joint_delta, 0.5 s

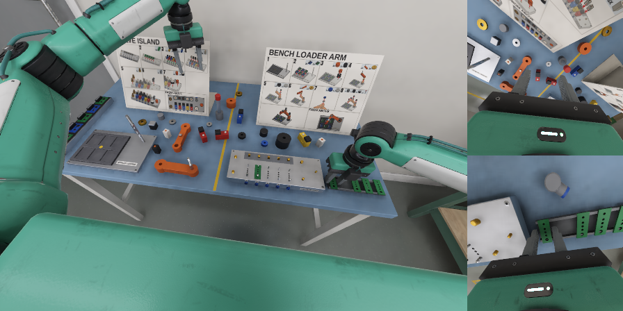R joints 69 65 -81 125 77 -86 60, 451 -295 24, 0 0 -100, -1 -100 0, 29. L joints 95 33 -78 71 89 -105 65, 713 244 244, 0 0 -100, 44 -90 0, 60. Torso joints 586. Base. Camera 128 9 547, 58 8 -81, 14 -99 0

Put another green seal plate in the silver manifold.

R500500500500500500500482 B500500500
